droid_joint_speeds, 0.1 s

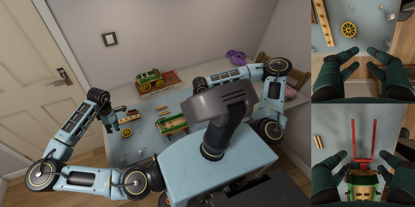R joints 119 49 -118 126 -78 74 70, 373 -154 901, 0 1 -100, -100 -3 0, 64, tips 19 -40 131, 19 41 131, -19 40 131, -19 -40 131. L joints 113 73 -98 118 -78 99 -136, 402 297 985, 0 0 -100, -100 2 0, 15, tips 19 15 131, 19 -16 131, -19 -16 131, -19 16 131. Torso joints 625. Base. Camera -100 190 1629, 66 -16 -74, -33 -94 -8

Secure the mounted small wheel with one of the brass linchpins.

[0.09, 0.25, 0.00, -0.02, 0.05, 0.15, -0.25, 0.43, 0.000, 0.000, 0.000, 0.000, 0.000, 0.000, 0.000, 0.000, 0.000, 0.000, 0.000, 0.000, -0.12, -0.31, -0.05, -0.16, -0.05, -0.17, 0.12, 0.83, 0.000, 0.024, 0.000, 0.000, -0.030, 0.000, 0.000, -0.029, 0.001, 0.000, 0.029, 0.000, 0.000, 0.000, 0.000, 0.00]
